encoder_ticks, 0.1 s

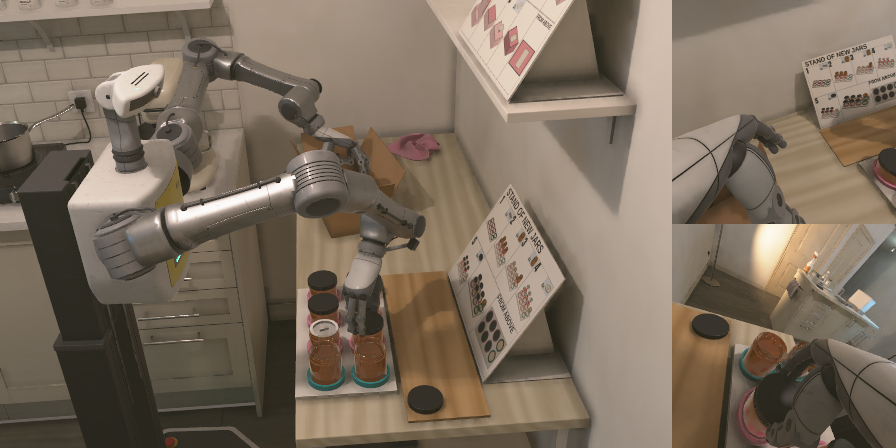R joints 109 23 -126 78 -55 87 -4, 546 -88 88, 1 -4 -100, -50 -86 3, 65, tips 12 11 134, 27 92 136, 8 92 136, -12 47 60. L joints 98 110 -104 121 -89 36 -134, 500 362 228, 5 -34 -94, -99 -13 0, 93, tips 10 4 134, 26 -105 136, 7 -106 135, -11 -43 71. Torso joints 717. Base. Camera 539 -1391 1101, -3 86 -50, 100 1 -5
3289,2307,612,2940,1418,3036,2003,65,12,11,134,27,92,136,8,92,136,-12,47,60,3162,3299,862,3428,1038,2457,528,93,10,4,134,26,-105,136,7,-106,135,-11,-43,71,717,0,0,2048

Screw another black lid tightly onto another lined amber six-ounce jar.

3277,2300,610,2935,1413,3027,2008,50,11,50,126,24,72,133,8,74,132,-12,47,60,3162,3300,862,3428,1038,2457,529,93,10,3,134,26,-105,136,7,-107,135,-11,-44,71,718,0,0,2048
